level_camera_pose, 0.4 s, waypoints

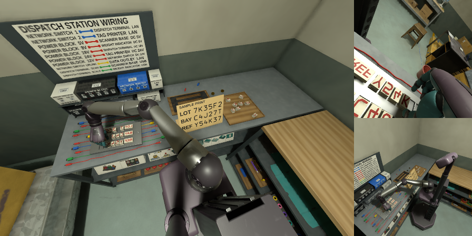R -445 709 298, -8 100 -2, 21 0 -98, 25, tips 14 20 124, 15 75 125, 7 44 66, -10 42 59, -22 40 53. Base. Camera 772, 0 83 57, 100 0 0
R389677325492600498521500402025t500500500i500500500m500500500r500500500l500500500 B500500500

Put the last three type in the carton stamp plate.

R411641336494600501476500403025t500499500i500499500m500499507r500499507l501499506
